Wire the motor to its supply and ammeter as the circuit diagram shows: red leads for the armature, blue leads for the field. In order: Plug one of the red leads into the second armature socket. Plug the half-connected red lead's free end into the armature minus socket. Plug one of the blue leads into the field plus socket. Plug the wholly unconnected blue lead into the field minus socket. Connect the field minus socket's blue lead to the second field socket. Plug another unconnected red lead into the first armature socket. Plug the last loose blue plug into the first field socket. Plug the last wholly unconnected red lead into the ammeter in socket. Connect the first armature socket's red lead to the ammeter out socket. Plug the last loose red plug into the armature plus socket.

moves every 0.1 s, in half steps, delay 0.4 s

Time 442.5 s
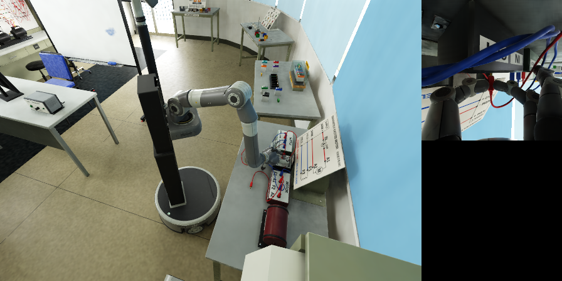C545 R612752458582537543454498589006t500483657i530594676m500512660r470594676e530632448

R499518502
hold
hold
R498512504
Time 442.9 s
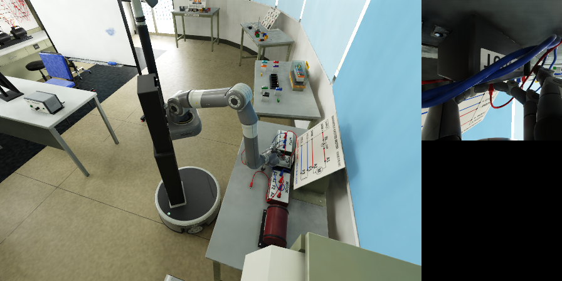C545 R612754458582537543454498589006t500483657i530594676m500513660r470594676e531634448

R498506504
R499502502
R499498502
R499496502
Rt500512493m500479487
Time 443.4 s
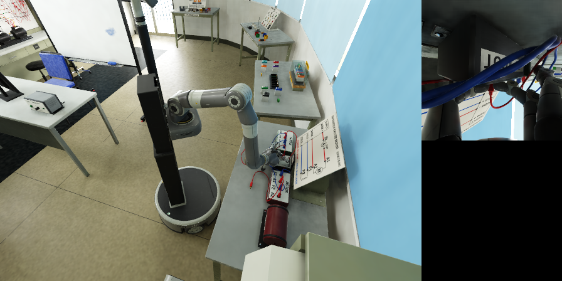C545 R612754458582537543454498589006t500483657i530594676m500512660r470594676e531634448

R499498502t500513493m500478486
Rm500477485
Rr500501500
Rt500509495i500508496m500484490r500508496
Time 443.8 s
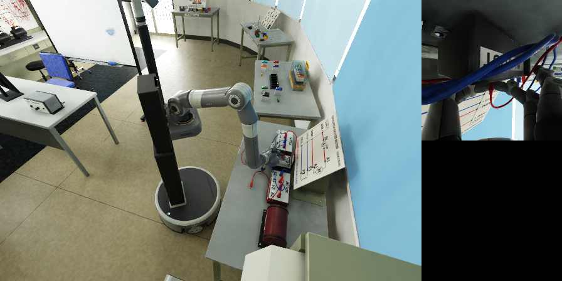C545 R612753458582538543454497589006t500483657i530594676m500512660r470594676e531634448

R499496502t500499499i500517491m500499496r500517491
Rt500493500i500522487m500509499r500522487
Rt500492501i500517489m500511500r500517489
Rt500493501i500516488m500511501r500513490
R498502499i500515488m500505501r500509493
R499502497t500499500i500512489m500501500r500506495
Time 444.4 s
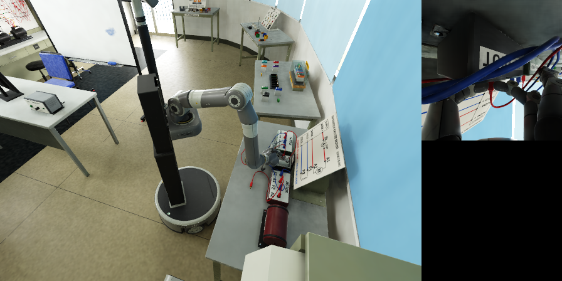C545 R612753458582538543454497589009t500481657i530605671m500513660r470606670e531634448

R497500496i500508492m500499500
R492498494i500504496
R483496489
R477490484i500497503
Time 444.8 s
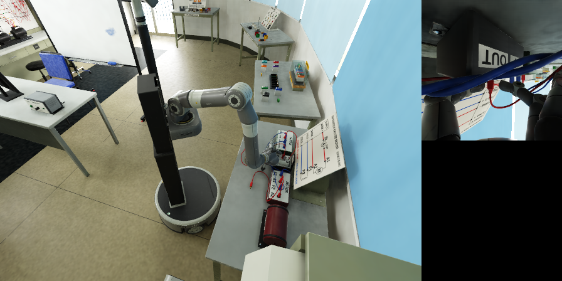C545 R612753458582538543454497589026t500474658i530625656m500524660r470623658e531633448

R474488480i500495505
R482492486i500495505
hold
hold
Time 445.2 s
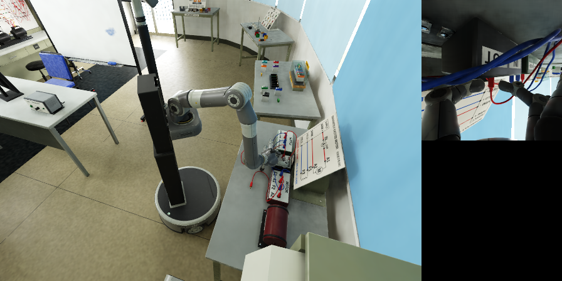C545 R609752456582538543454497589025t500474658i530631651m500523660r470624657e530633447

Ri500499501
R500500500499500502500
hold
R495492493495500504500
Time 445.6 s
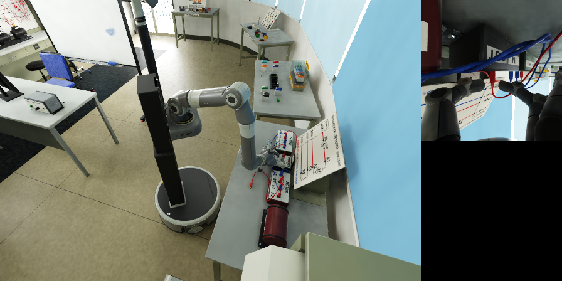C545 R606751454582538543454497589025t500474658i530625656m500523660r470624657e528631445

R485482481485500512500
R480470474476500519500
R481464467471502521500
R480462460467500519500
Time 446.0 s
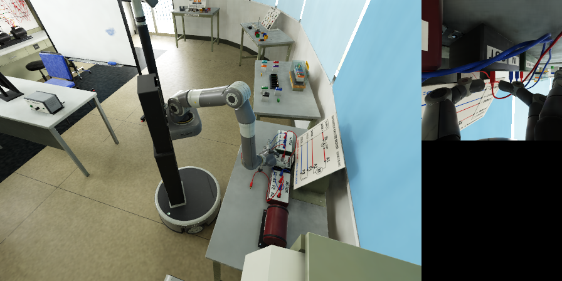C545 R606751454581539543454498589025t500474658i530625657m500523660r470624657e528631446

R480458456467498516500
R477452450466498514500
R474448441464498513500
R473454443470494514500
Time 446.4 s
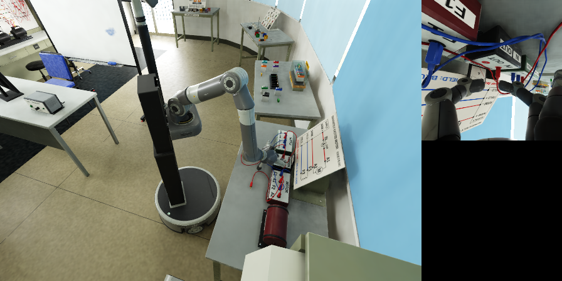C545 R602745447575556534454508589025t500474658i530625657m500523660r470624657e525618456

R474468455480490517500
R474482468484484521500
R474490480486482527500
R473496483484482530500
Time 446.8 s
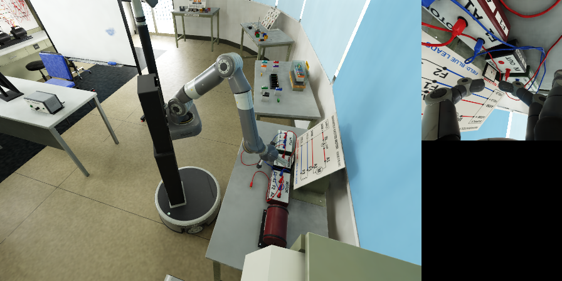C545 R596734435569570519450526583025t500474658i530625657m500523660r470624657e519605467

R470500484483482529500
R466502487483482529500
R460504486483482529500
R457508487482482531500
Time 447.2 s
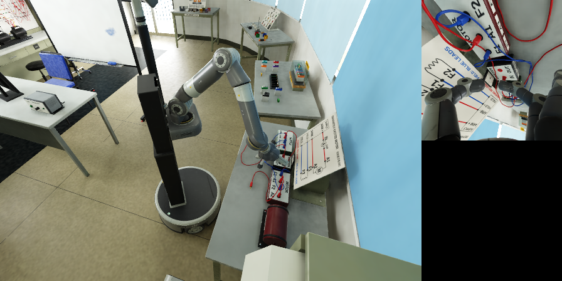C545 R590731428554582517437526573025t500474658i530625657m500523660r470624657e516601472

R457510487480482530500
R459512488480484530500
R459512488478486529500
R459514488476486528500
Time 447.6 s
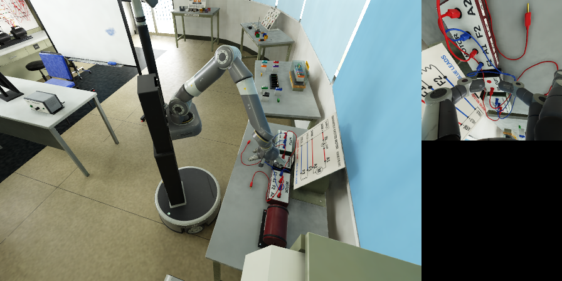C545 R581731425533594512422520560025t500474658i530625657m500523660r470624657e518601479

R459516488476486528500
R458520489476486528500
R460528490476488528500
R463540490474490527500
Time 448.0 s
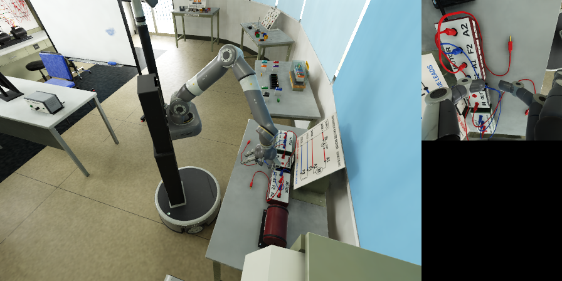C545 R572734422511599499412510547025t500474658i530625657m500523660r470624657e523604488

R467554490473490526500
R472572492475490521500
R479586496485494512500
R488582498492498507500
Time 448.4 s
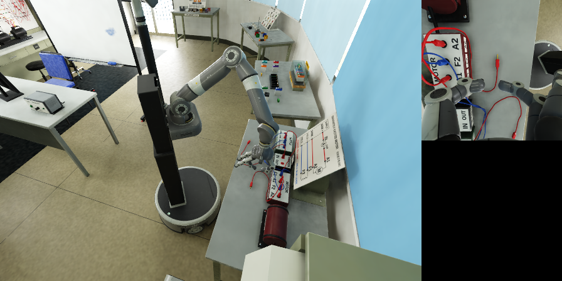C545 R562739419492598482407499537025t500474658i530625657m500523660r470624657e528611499

R495562497
R496540503
R497518501
R500506500
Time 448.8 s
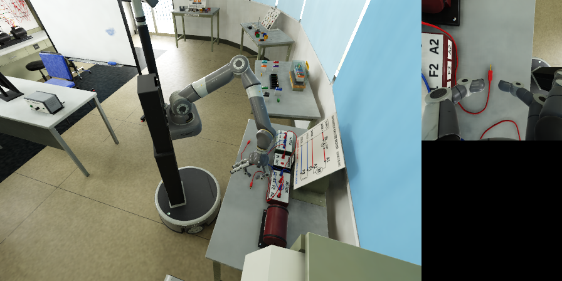C545 R557755417481593468406492533025t500474658i530625657m500523660r470624657e537626508

R500502500
R499502502
hold
R500500500
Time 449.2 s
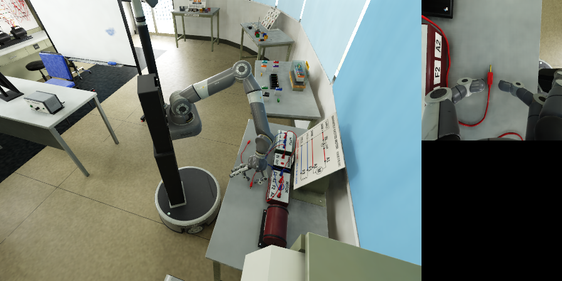C545 R556762417481592467406492533025t500474658i530625657m500523660r470624657e541634508

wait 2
R498512499
R497524501
R497526501498498499500
R499522502
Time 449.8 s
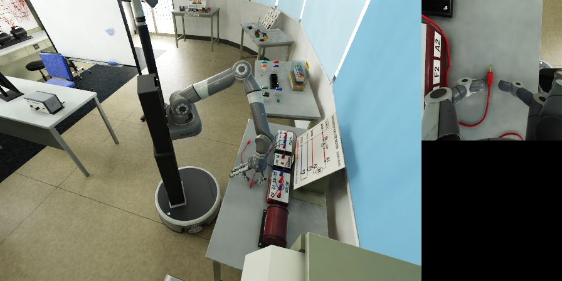C545 R556763417481593467406492533025t500474658i530625657m500523660r470624657e541634508

R499518502500500500500
R500514500
R500508500
hold
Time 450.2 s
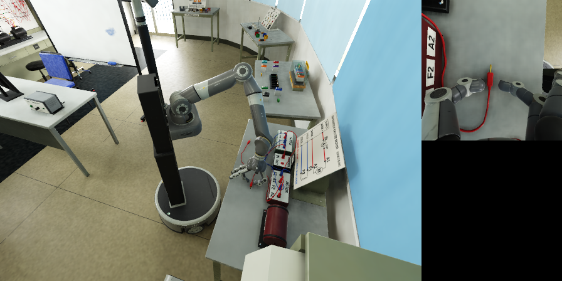C545 R556767417481592467406492532025t500474658i530625657m500523660r470624657e542636508

hold
Rt500504501m500495500
hold
Rm500495500
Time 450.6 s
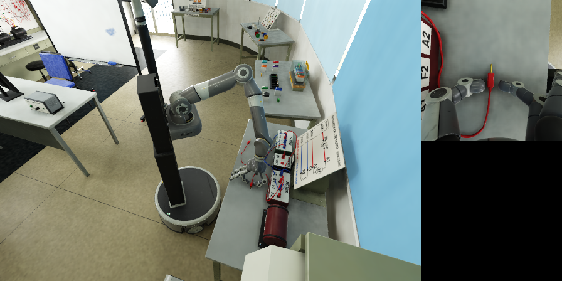C545 R556769417481592467406493532024t500475657i530625657m500523660r470624657e543638507

Rt500503501m500495500
Rm500495500
Rt500502501m500495500
Rt500503501m500495500
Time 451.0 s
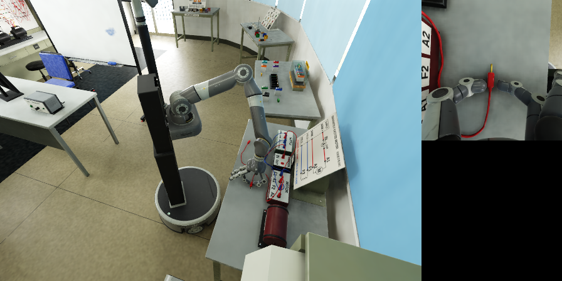C545 R556769417482592467406493532017t500478657i530625657m500519660r470624657e543638507

Rt500501499m500497498
Rt500505497i500494505m500489493r500495504
Rt500510494i500493506m500482488r500493506
R498504499t500512494i500493506m500480488r500492506
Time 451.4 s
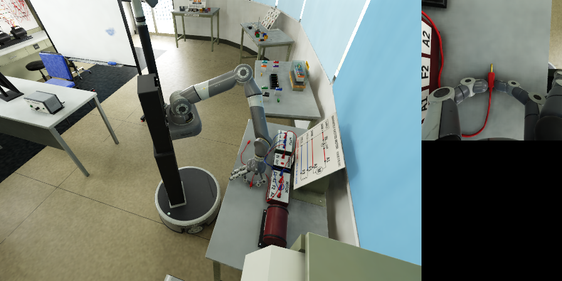C545 R556769417482592467406493532010t500481657i530625657m500514660r470624657e543638507

Rt500512494i500492506m500480488r500492506
R498500499i500492506m500480489r500492506
R498494499t500512494i500492506r500492506
R500488500i500492505r500492506
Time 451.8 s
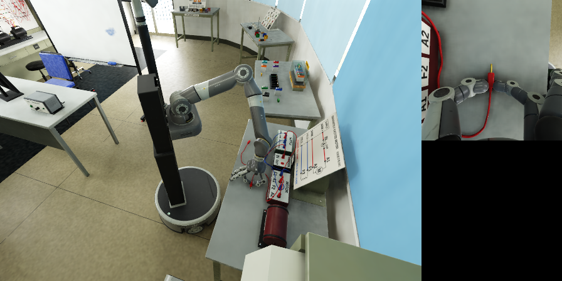C545 R556770417481592467406492532007t500482656i530619661m500512658r470620660e543638507

R500482500i500492505m500480488r500492505
R500478500t500511494i500493504m500482489r500492505
R500476500t500508497i500492505m500487493r500492505
R500480500t500505498i500493504m500492496r500492505
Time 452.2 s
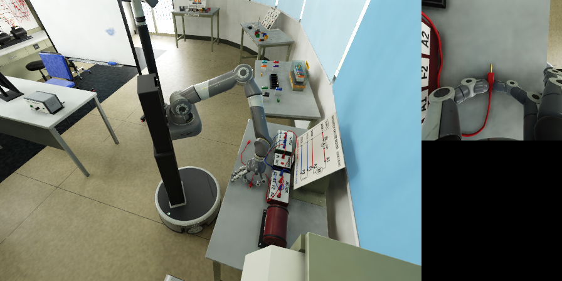C545 R556769417481592467406492532006t500482656i530610668m500512659r470614665e543638507

Ri500496502r500492504
Ri500499500r500491504
Rm500491495r500493503
Ri500499500
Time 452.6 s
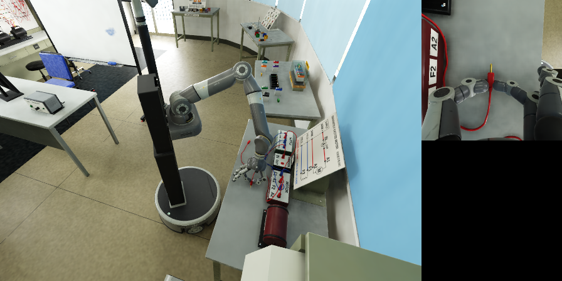C545 R556764417481592467406492532007t500482657i530601674m500512659r470605671e541635508

Ri500513492r500513493
hold
Ri500513492r500513493
Ri500513491r500513492
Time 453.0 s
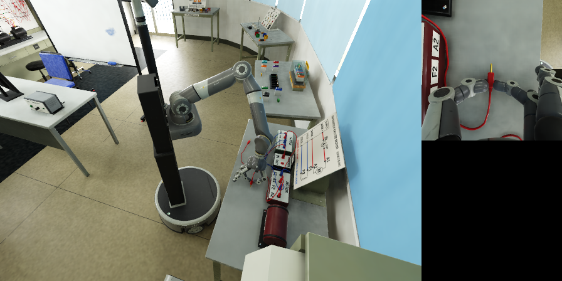C545 R556763417481592467406492532007t500481657i530598675m500512660r470595676e541634509

Ri500512491r500512491
Ri500511491r500512491
Ri500508493r500510492
Rr500506495
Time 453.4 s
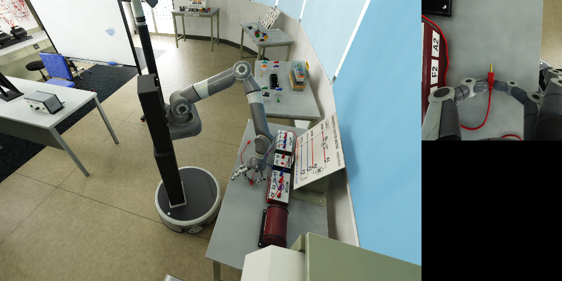C545 R556764417481592467406492532007t500481657i530612667m500512660r470609668e541634509

hold
hold
R504474502501500498500
R508450506504502497500
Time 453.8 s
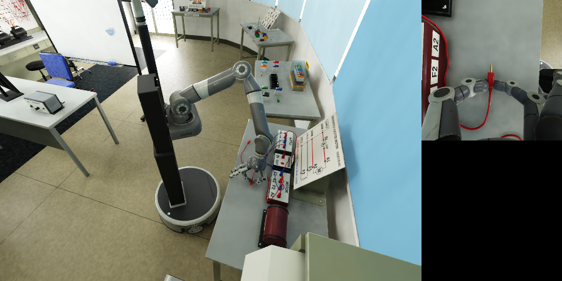C545 R556764417481592467406492532007t500481657i530625657m500512660r470624657e541634509

R512438511510510489500
R516438513516516481500
R516444513521518477500
R517450515522520475500
R519452516519520476500
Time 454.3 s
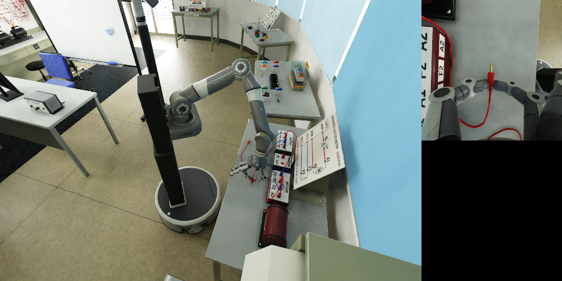C545 R557758418482593468406493533007t500481657i530626656m500512660r470625657e539630509

R519452516519520476500
R519452519519522476500
R524452519517522475500
R526454520517522475500
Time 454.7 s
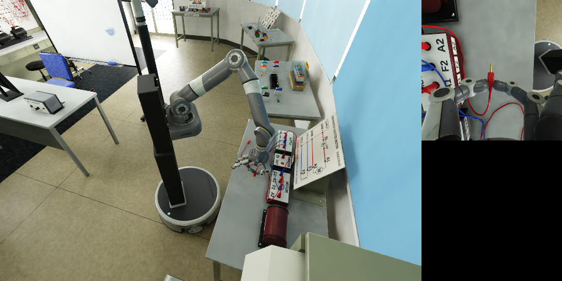C545 R560746422494598483411503545007t500481657i530626656m500512660r470625656e531614501

R525458522517522475500
R525462517515524476500
R525468517515524476500
R528472519516522477500
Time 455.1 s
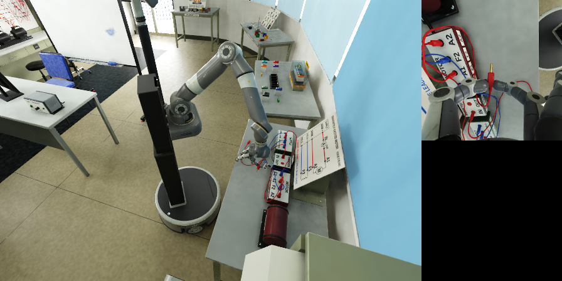C545 R565735426511599495421512560007t500481657i530626656m500512660r470625656e521602495

R527476521516522477500
R530482520516522474500
R530488520516522474500
R531494518516522477500
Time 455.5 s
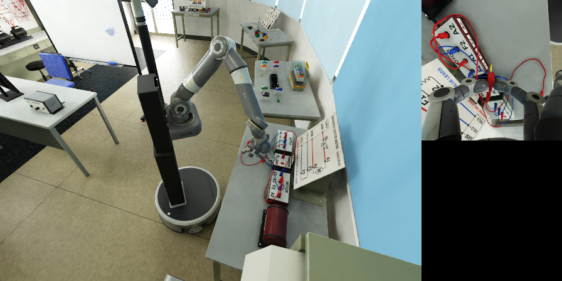C545 R572726430529596503436517575007t500481657i530626656m500512660r470625656e512595491

R531500518516522477500
R532506517515520476500
R530510516515518476500
R531514514514516478500
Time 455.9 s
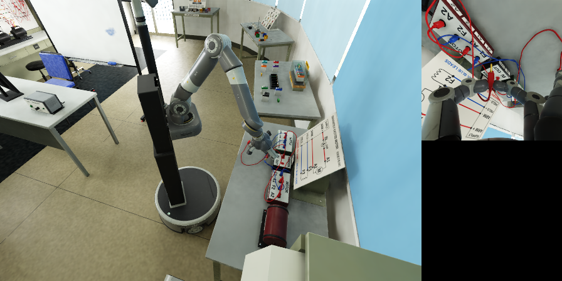C545 R579722435547588507454517587007t500481657i530626655m500512660r470625656e507591487

R531518514514514478500
R529518513512514477500
R528520512510514476500
R528522512510514476500
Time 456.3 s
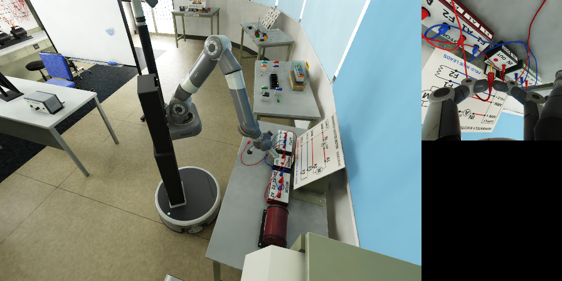C545 R586723439563577508471513595007t500481657i530626655m500512660r470625656e507591483

R529526513511512474500
R529530513510512472500
R530534511509512471500
R535544511508512472500
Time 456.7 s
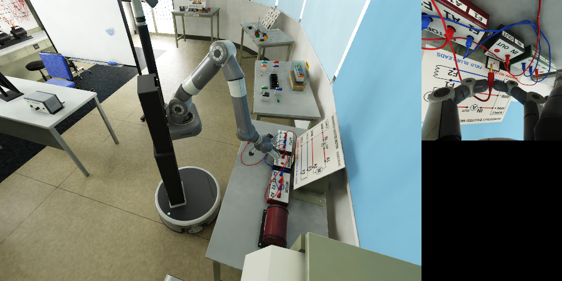C545 R593726442576565507484507599007t500481657i530626655m500512660r470625656e513596479

R540552510504510475500
R532552508501506485500
R520544506501502494500
R510526503
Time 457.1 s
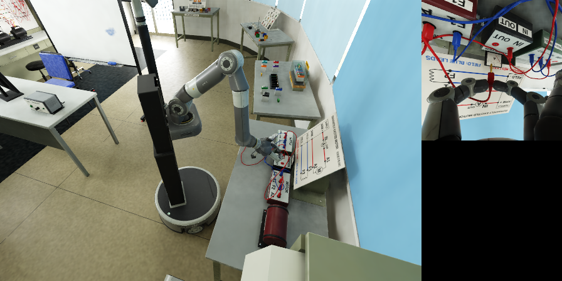C545 R600732444587548504495501600007t500481657i530626655m500512660r470625656e523607474

R505512503
hold
R501500503
hold
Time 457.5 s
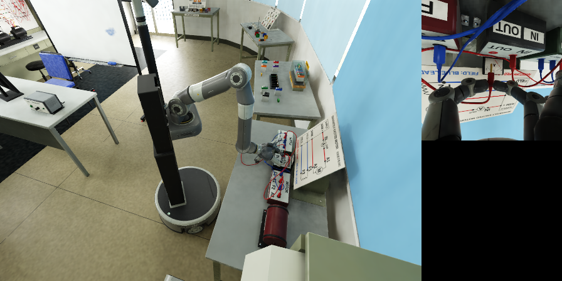C545 R607742446593538500501499600007t500481657i530626655m500512660r470625656e532621469

hold
R502506501
R504512502
R502514501
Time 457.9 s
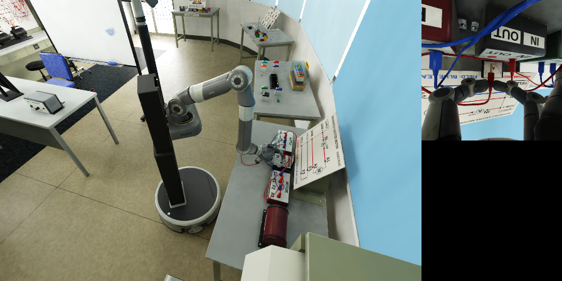C545 R608744446593538500500499600007t500481657i530626655m500512660r470625656e533622469

R499514502
R499514502503500499500
R500512500
R500512500504500500500
R500512500509500500500
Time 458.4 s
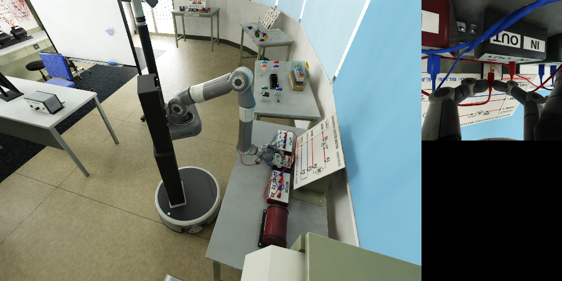C545 R608746446593538500500499600007t500481657i530626655m500512660r470625656e534624469

R502514501511500501500
R501514503511500501500
hold
R501506503
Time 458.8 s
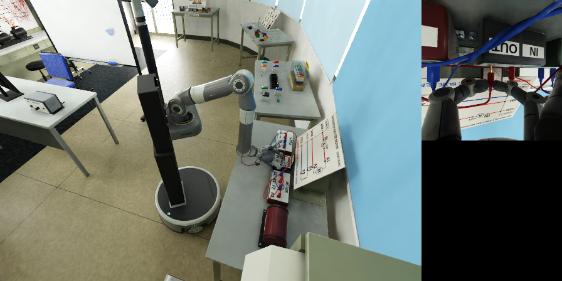C545 R608749446593537501501496600007t500482657i530626655m500512659r470625656e535627467

hold
R501504503
hold
hold
